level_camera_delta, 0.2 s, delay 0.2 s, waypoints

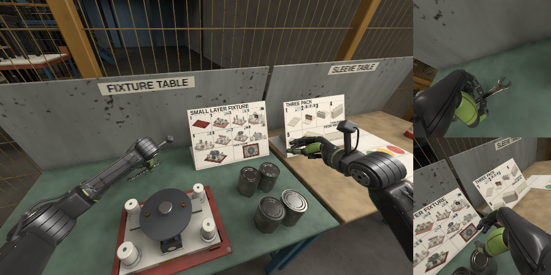R 305 346 405, -60 58 55, 68 0 74, 23, tips 15 28 124, 24 66 126, 6 65 125, -10 41 66, -21 39 59. L -268 524 463, -1 100 1, 75 1 -66, 2, tips 18 -33 107, 19 -57 109, 7 -43 65, -10 -41 58, -21 -41 52. Base. Camera 583, 0 60 80, 100 0 0

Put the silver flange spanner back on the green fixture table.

R500500500500499499501t500500500i500500499m501500500l499500500 L481530509501465500498t500496497i501504498m500500500r500501500l500500500 B500500500
